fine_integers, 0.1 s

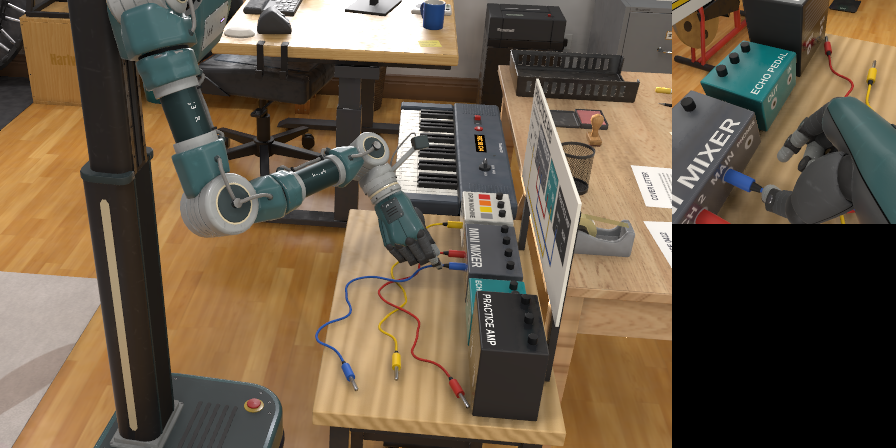R 528 -72 62, 58 16 -80, 20 -98 -5, 13, tips 15 27 124, 15 67 125, 7 43 74, -10 40 66, -21 39 59. Base. Camera 553 -1352 832, -14 86 -49, 98 17 2
52843,-7228,6239,-28673,-2635,-9468,1317,1504,2700,12424,1480,6700,12515,671,4334,7414,-971,4025,6605,-2141,3887,5948,0,0,0

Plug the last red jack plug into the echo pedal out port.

52599,-9000,7325,-29381,-5071,-8871,1291,1475,2656,12431,1445,6733,12483,664,4383,7452,-977,3991,6574,-2084,3871,5912,22,-1,-1
